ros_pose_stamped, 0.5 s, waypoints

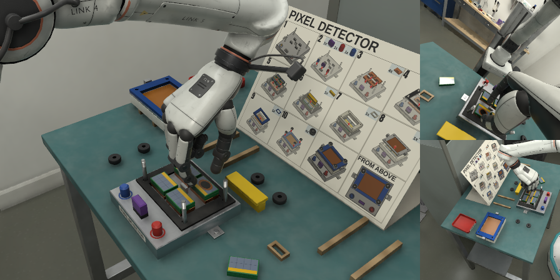R 535 -102 84, 0 0 -100, -97 25 0, 17, tips 21 39 176, 22 94 178, 9 62 106, -14 57 94, -30 56 84. Base. Camera 68 -517 611, 61 52 -59, 64 -77 -2
pose: {position: {x: 0.5353, y: -0.1017, z: 0.0843}, orientation: {x: 0.613, y: -0.790, z: 0.002, w: 0.000}}
gripper: {position: 0.0174}
thumb: {thumb_x: 0.0209, thumb_y: 0.0392, thumb_z: 0.1763}
index: {index_x: 0.0217, index_y: 0.0938, index_z: 0.1780}
middle: {middle_x: 0.0091, middle_y: 0.0620, middle_z: 0.1055}
ring: {ring_x: -0.0140, ring_y: 0.0570, ring_z: 0.0940}
little: {little_x: -0.0305, little_y: 0.0555, little_z: 0.0844}
base: {forward: 0.0000, left: 0.0000, turn_left: 0.000}

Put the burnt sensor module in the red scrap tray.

pose: {position: {x: 0.5370, y: -0.1032, z: 0.0534}, orientation: {x: 0.615, y: -0.789, z: 0.001, w: -0.001}}
gripper: {position: 0.0177}
thumb: {thumb_x: 0.0210, thumb_y: 0.0388, thumb_z: 0.1764}
index: {index_x: 0.0214, index_y: 0.0942, index_z: 0.1781}
middle: {middle_x: 0.0090, middle_y: 0.0620, middle_z: 0.1056}
ring: {ring_x: -0.0140, ring_y: 0.0571, ring_z: 0.0941}
little: {little_x: -0.0302, little_y: 0.0555, little_z: 0.0844}
base: {forward: 0.0001, left: 0.0000, turn_left: 0.000}
